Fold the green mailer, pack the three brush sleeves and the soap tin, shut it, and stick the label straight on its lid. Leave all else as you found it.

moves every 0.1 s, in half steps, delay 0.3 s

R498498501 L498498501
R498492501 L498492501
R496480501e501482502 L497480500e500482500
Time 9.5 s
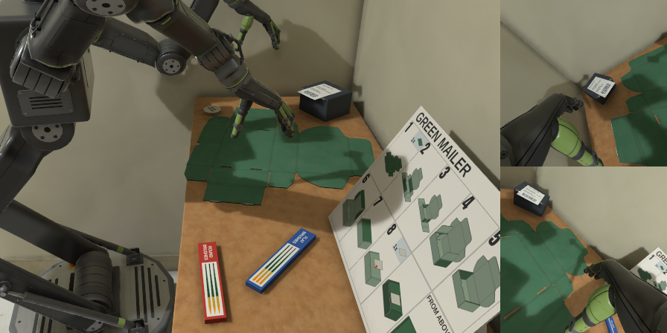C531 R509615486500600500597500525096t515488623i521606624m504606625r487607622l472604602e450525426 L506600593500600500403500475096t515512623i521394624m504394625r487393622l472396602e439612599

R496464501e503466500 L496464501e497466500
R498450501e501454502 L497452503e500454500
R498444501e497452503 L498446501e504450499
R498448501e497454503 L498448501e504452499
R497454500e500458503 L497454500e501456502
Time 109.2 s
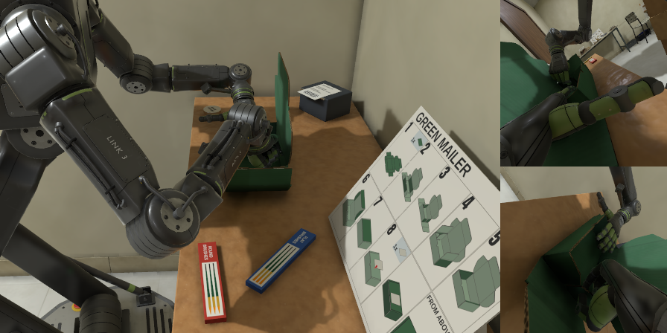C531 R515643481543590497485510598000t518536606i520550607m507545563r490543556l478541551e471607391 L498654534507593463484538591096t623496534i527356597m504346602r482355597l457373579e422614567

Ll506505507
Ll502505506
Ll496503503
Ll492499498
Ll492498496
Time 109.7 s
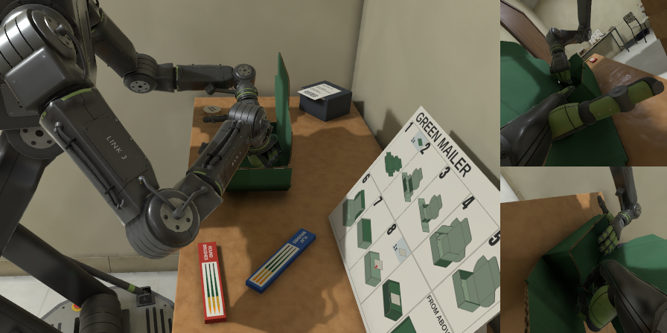C531 R515643481543590497485510598000t518536606i520550607m507545563r490543556l478541551e471607391 L501654534508593463486538592096t623496534i527356597m504346602r482355597l465379588e424613566

Ll492498496
Ll495498496
L494508499l499496494
L492508499l505495494
L492510499l510495496
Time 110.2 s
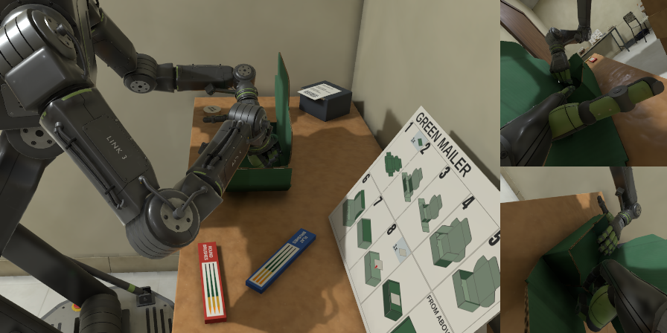C531 R515643481543590497485510598000t518536606i520550607m507545563r490543556l478541551e471607391 L501654534508593463486538592096t623496534i527356597m504346602r482355597l457379587e424613566

L492510499l511499501
L492512499l510501503
L492512499l505506508
Ll498508510
Ll494506507
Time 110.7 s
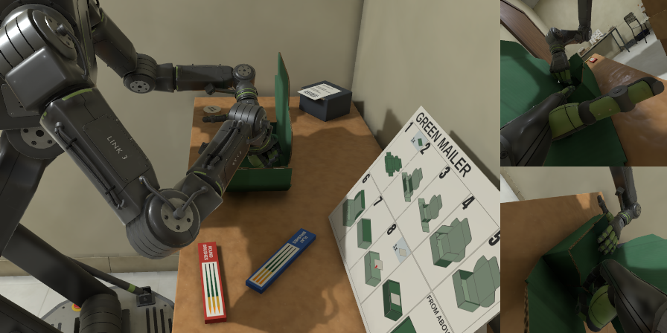C531 R515643481543590497485510598000t518536606i520550607m507545563r490543556l478541551e471607391 L500654534508593463485538591096t623496534i527356597m504346602r482355597l462373579e424613566

Rt502508496i501493496 Ll492500500
Rt500502499i500498499 Ll492498496
Rt500499500i500501500 Ll492498496
Rt500496500i499503500 Ll493498496
Rt500494500i499507500m500500501r500500501 Ll497497496
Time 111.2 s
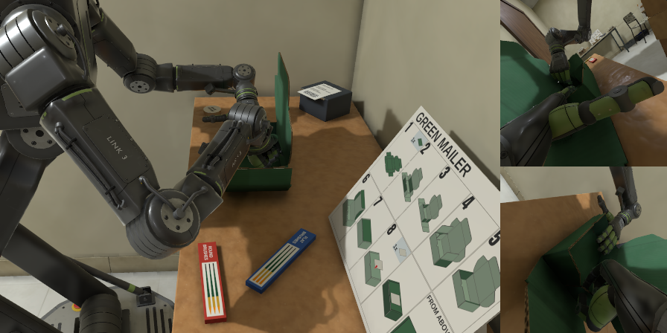C531 R515643481543590497485510598000t519536606i520550607m507545563r490543556l478541551e471607391 L500654533507593463486537592096t623496534i527356597m504346602r482355597l462380589e424613566

Rt499489499i497518500m500501504r500499502l501498503 Ll503496496
Rt499492501i498515500m500499507r500498506l500498505 Ll509495495
Rt499497500i498509500m500499512r500499504l500499504 Ll509495494
Rl500500502 Ll509495494
Rm499500508r500498503l500500502 L492512499500500503500l505496494
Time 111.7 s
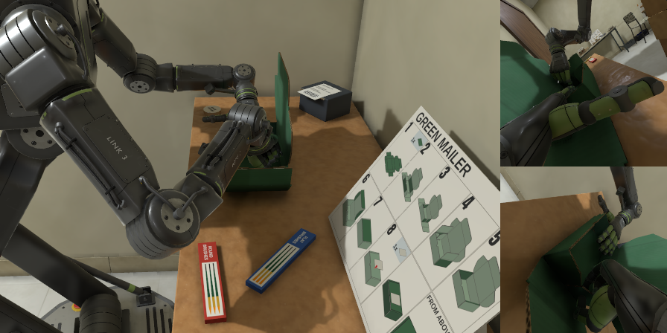C531 R515644481543590497485511598008t518529606i519558607m507545563r490542557l478541552e471607391 L500654534507593463486537592096t623496534i527356597m504346602r482355597l455377584e424613566

Rt500501500m500500503r500498504 Ll499497495
Rm500499500 Ll492502502
Rr500500502l501500502 Ll493505507
R500492500 Ll494509512
R499472498r500501501 Ll495510511
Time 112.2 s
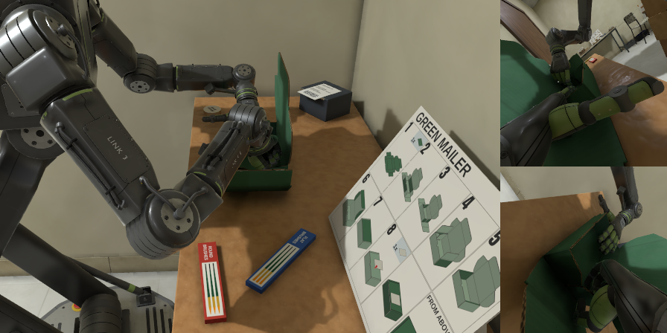C531 R515644481543590497485511598015t517526606i517568607m506544576r490539563l478540557e471607391 L500654534507593463485537592096t623496534i527356597m504346602r482355597l466370575e424613566

R499448498r500501501l500500501 Ll497510511
R499430498501500502500 Ll500505505
R497422493502502506500 Ll505500500
R488420476505506519500 Ll508495495
R479424458508510532500 Ll510494494
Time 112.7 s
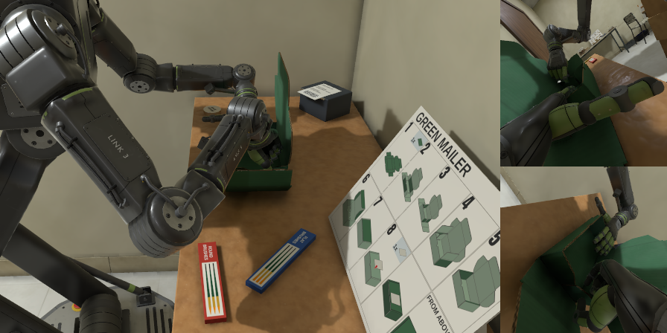C531 R515638480543590497485511598014t517526606i517568607m506543575r490540566l479540559e473605391 L500654534507593463485537592096t623496534i527356597m504346602r482355597l456381589e424613566

R475428443511514542500 Ll508492491
R472434437514516545500 Ll502493490
R474446446513514541500 Ll495495493
R480460460508510532500 Ll491500499
R490478478504506517500 Ll493506507
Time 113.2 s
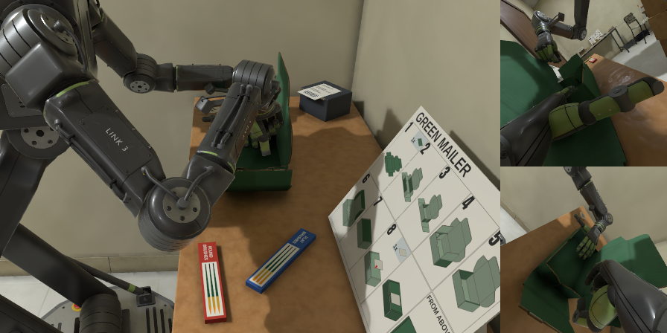C531 R511620474527596500490503599014t517527606i517568607m506543575r490540566l478539559e476597385 L500654534507593463485538592096t623496534i527356597m504346602r482355597l465377586e424613566

R495492494502502506500 Ll495509511
Ll496509510
Ll498507508
Ll502504505
Ll505499500
